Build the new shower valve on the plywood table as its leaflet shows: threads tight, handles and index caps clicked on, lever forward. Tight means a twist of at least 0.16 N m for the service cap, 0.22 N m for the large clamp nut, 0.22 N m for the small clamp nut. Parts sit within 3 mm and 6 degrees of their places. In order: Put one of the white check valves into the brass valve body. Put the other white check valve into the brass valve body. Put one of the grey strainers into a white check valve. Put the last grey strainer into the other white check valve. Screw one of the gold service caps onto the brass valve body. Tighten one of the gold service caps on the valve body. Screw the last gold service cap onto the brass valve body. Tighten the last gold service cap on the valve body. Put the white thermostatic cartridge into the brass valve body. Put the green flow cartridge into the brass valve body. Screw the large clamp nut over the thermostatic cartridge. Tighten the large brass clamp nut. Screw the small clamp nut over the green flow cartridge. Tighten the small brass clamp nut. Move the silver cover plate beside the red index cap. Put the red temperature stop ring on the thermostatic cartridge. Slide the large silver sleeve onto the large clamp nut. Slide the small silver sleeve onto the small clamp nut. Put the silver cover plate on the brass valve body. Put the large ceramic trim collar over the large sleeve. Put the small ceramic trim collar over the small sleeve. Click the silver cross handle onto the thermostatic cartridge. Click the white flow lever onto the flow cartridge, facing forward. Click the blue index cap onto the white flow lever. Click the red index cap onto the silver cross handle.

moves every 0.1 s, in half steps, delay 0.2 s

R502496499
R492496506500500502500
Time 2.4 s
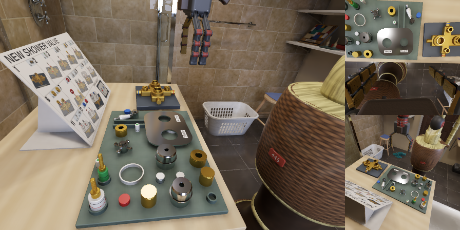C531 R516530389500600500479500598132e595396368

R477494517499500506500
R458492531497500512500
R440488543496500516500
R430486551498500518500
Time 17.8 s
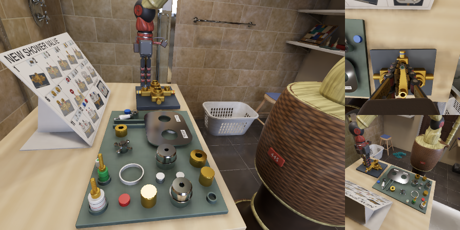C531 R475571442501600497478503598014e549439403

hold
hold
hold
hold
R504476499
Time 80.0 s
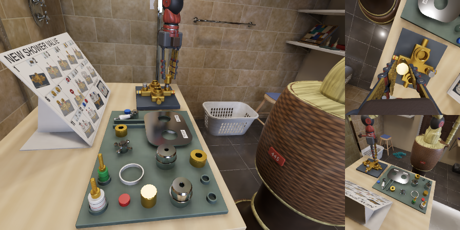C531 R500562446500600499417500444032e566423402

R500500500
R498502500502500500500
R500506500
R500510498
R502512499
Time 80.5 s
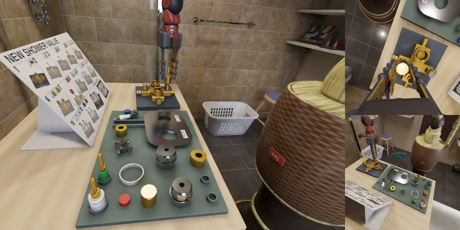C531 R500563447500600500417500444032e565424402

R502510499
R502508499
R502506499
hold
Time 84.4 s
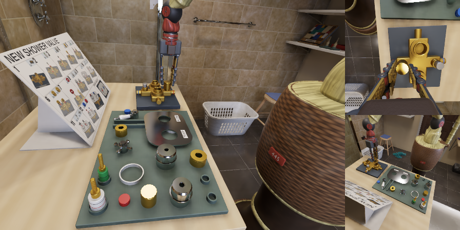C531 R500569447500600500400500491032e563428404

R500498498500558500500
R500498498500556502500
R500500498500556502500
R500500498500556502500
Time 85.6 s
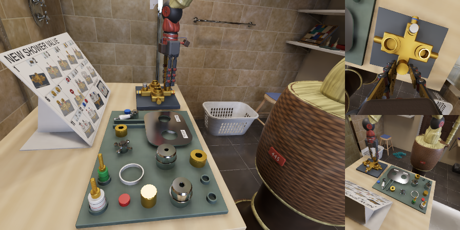C531 R500569447500600500456500590032e563428404

R500498498501556502500
R500500498501556502500
R500500498500556502500
R500498498500556500500
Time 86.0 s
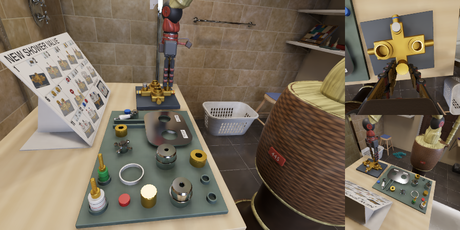C531 R500570446500600500502500600032e563428404

R498498500500558500500
R500500500500558502500
R500500500501556502500
R500498500501556502500
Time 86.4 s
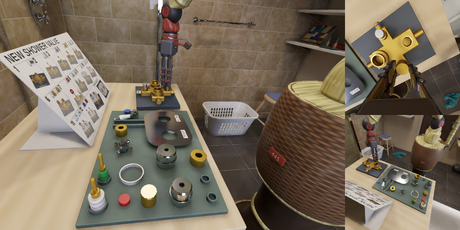C531 R500570446501600500543500590032e563428404

R498498500500556500500
R498498500500556500500
R500498500501556502500
R500498500501556502500
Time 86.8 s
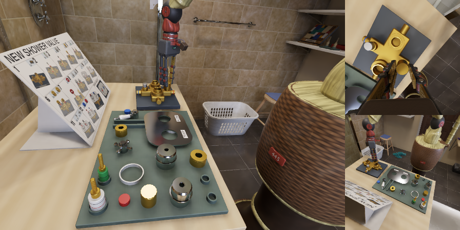C531 R500570446501600499572500570032e563428404

R500498500501556502500
R500498500501552502500
R500498500500542500500
R500500500500534500500
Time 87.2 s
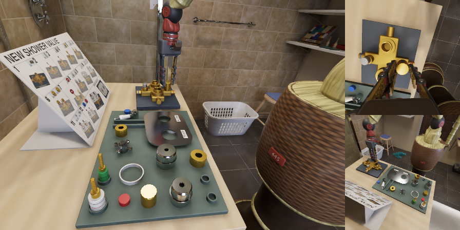C531 R500570446500600500594500535032e563428404

R500498500501530502500
R500498500502528500500
R500498500502528500500
R500498500500528502500
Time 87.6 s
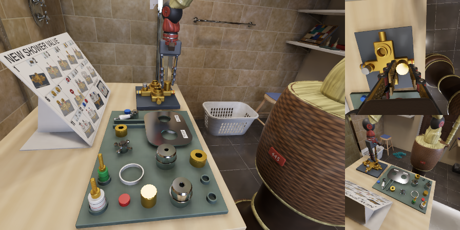C531 R500570446500600500600500508032e563428404

R500500500500528502500
R500498500502528500500
R500498500502528500500
R500498500500528502500
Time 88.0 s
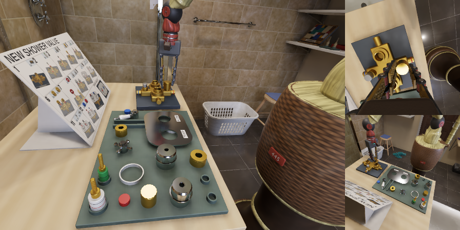C531 R500570446500600500599500490032e563428404

R500500500500528502500
R500498500502528500500
R500498500502528500500
R500498500500528502500
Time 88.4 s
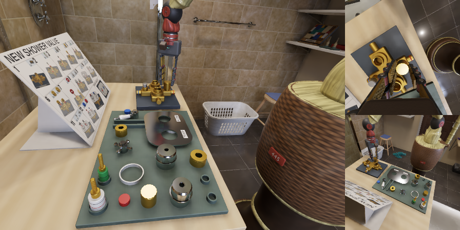C531 R500570446500600500594500467032e563428404

R500500500500528502500
R500498500502528500500
R500498500502528500500
R500498500500528502500
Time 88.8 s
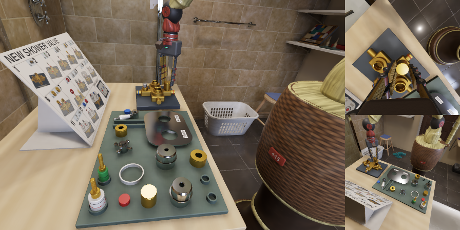C531 R500570446500600500585500448032e563428404

R500500500500528502500
R500498500502528500500
R500498500502528500500
R500498500500528502500
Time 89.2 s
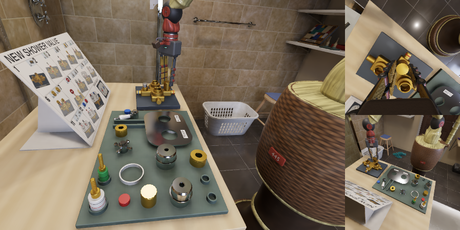C531 R500570446500600500573500431032e563428404

R500500500500528502500
R500498500502528500500
R500498500502528500500
R500498500500528502500
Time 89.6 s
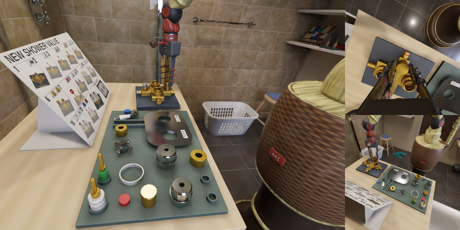C531 R500570446500600500559500419032e563428404

R500500500500528502500
R500498500502530500500
R500498500502528500500
R500498500500528502500
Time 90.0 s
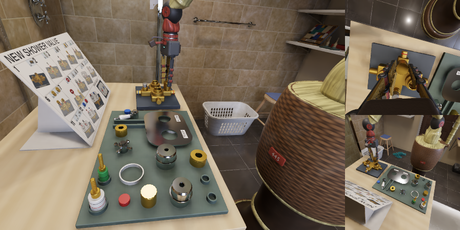C531 R500570446500600500541500409032e563428404

R500500500500528502500
R500498500501528502500
R500498500502528500500
R500498500500528500500
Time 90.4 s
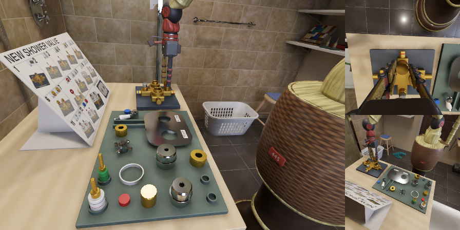C531 R500570446500600500519500402032e563428404

R500500500500528500500
R500498500501528502500
R500498500501528502500
R500498500500528502500
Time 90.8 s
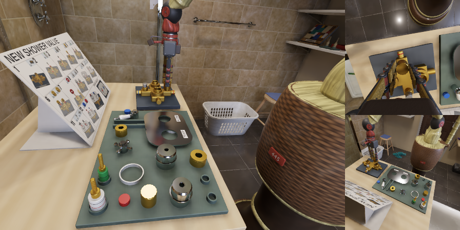C531 R500570446500600500498500400032e563428404

R500500500500528500500
R500500500502524500500
R500500500502514500500
hold
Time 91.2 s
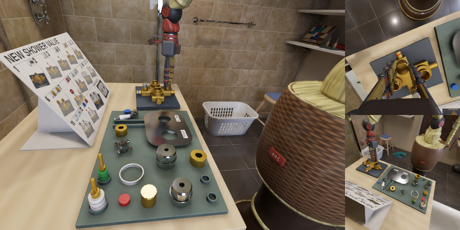C531 R500570446500600500478500402032e563428404

hold
R502500500500500502490
hold
hold
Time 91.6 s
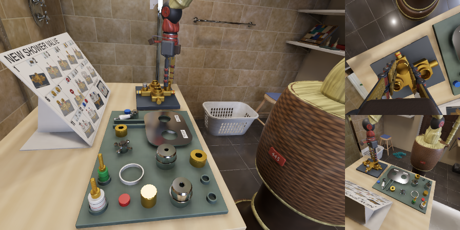C531 R500570446500600500476500403032e563428404

hold
hold
hold
R500498498502500500500
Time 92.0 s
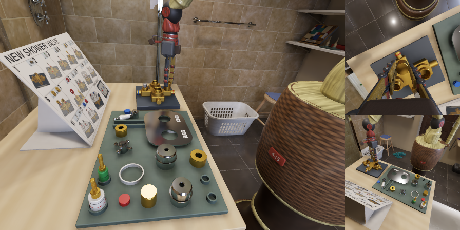C531 R500570446500600500476500403032e563428404

hold
hold
R500500500
hold
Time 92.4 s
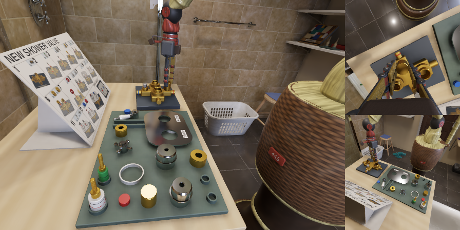C531 R500570446500600500476500403032e563428404

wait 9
R502496499500500500518
hold
hold
hold
hold
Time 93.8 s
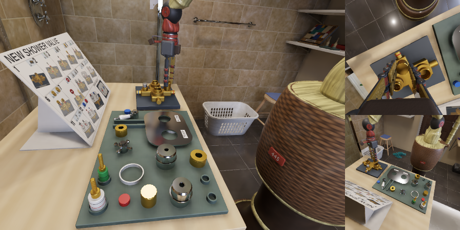C531 R500570446500600500476500403032e563428404

hold
hold
hold
hold
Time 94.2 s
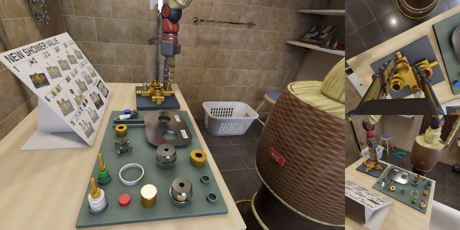C531 R500570446500600500476500403050e563428404

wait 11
R502496499500490500500
R502496499500466500500
R502496499500446500500
R502496499500440500500
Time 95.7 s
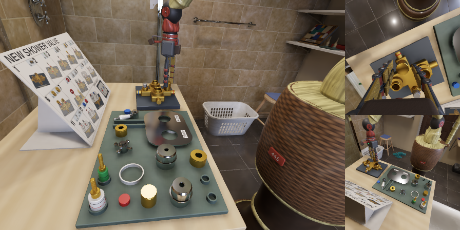C531 R500570446500600500487500401050e563428404

R502496499500438500500
R502496499500438500500
R502496499500438502500
R502496499500438502500
